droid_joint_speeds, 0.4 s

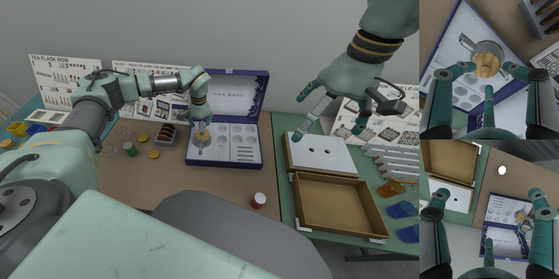R joints 107 29 -83 106 -115 125 126, 441 -106 411, 0 0 -100, 0 100 0, 142, tips 0 -82 147, 71 41 147, -71 41 147. L joints 75 41 -87 88 -132 99 107, 541 250 134, 0 0 -100, 0 100 0, 56, tips 0 37 147, 30 -17 147, -31 -18 147. Torso joints 462. Base. Head 22 52. Camera 97 28 690, 56 23 -80, 37 -93 0

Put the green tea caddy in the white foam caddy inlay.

[0.00, 0.00, 0.00, 0.00, 0.00, 0.00, -0.01, 0.00, 0.000, 0.000, 0.000, 0.000, 0.000, 0.000, 0.000, 0.000, 0.000, -0.03, 0.48, 0.02, 0.33, 0.04, -0.04, -0.13, 0.48, 0.000, 0.004, 0.000, 0.004, -0.003, 0.000, -0.003, -0.002, 0.000, 0.000, 0.000, 0.000, 0.000, 0.00, 0.00]
